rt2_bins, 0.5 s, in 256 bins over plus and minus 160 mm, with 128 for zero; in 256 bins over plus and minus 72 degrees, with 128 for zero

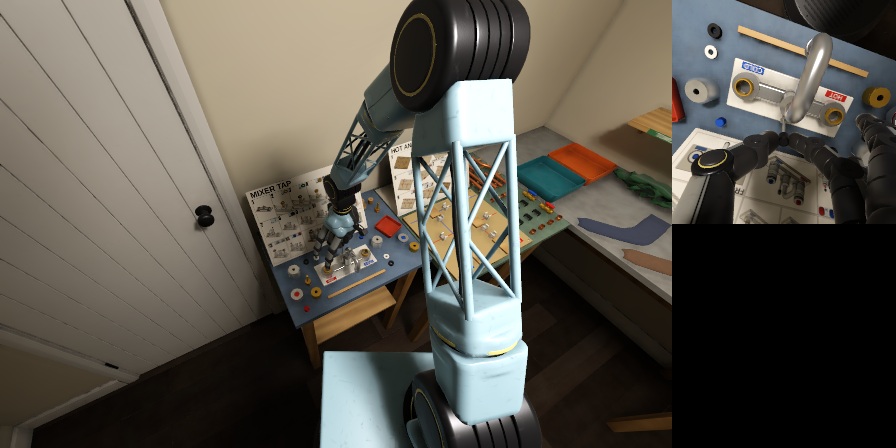R 584 190 116, 0 -2 -100, -68 73 -2, 8, tips 0 -17 175, 30 95 176, 0 14 178, -30 95 177. Base. Camera 16 204 906, 64 1 -77, 1 -100 0

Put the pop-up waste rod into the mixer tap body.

0 128 129 118 128 128 128 255 128 128 128 128 128 128 128 128 128 128 128 128 128 128 128
